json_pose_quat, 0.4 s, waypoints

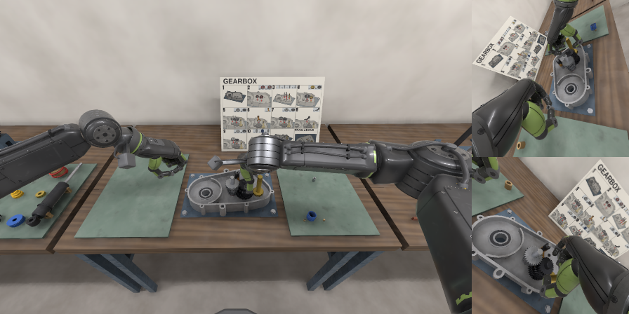R 482 -29 81, -4 -1 -100, 99 15 -4, 28, tips 16 17 107, 16 77 108, 6 44 74, -10 40 66, -21 39 59. L 480 187 119, -1 0 -100, -58 81 0, 0, tips 17 -35 106, 19 -56 108, 6 -44 68, -10 -41 60, -21 -41 55. Base. Head 0 43. Camera 106 1 539, 73 0 -68, 0 -100 0
{"right": {"position": [0.482, -0.029, 0.081], "rotation": [0.011, -0.653, -0.757, 0.019], "gripper": 0.028, "thumb": [0.016, 0.017, 0.107], "index": [0.016, 0.077, 0.108], "middle": [0.006, 0.044, 0.074], "ring": [-0.010, 0.040, 0.066], "little": [-0.021, 0.039, 0.059]}, "left": {"position": [0.480, 0.187, 0.119], "rotation": [0.003, 0.304, -0.953, 0.001], "gripper": 0.000, "thumb": [0.017, -0.035, 0.106], "index": [0.019, -0.056, 0.108], "middle": [0.006, -0.044, 0.068], "ring": [-0.010, -0.041, 0.060], "little": [-0.021, -0.041, 0.055]}, "base": [0.000, 0.000, 0.000], "head": [-0.001, 0.751]}

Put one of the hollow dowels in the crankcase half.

{"right": {"position": [0.482, -0.029, 0.121], "rotation": [0.010, -0.652, -0.758, 0.015], "gripper": 0.029, "middle": [0.006, 0.044, 0.075]}, "left": {"position": [0.480, 0.186, 0.119], "thumb": [0.018, -0.037, 0.106], "index": [0.019, -0.053, 0.107]}, "base": [0.000, 0.001, 0.001], "head": [0.001, 0.751]}
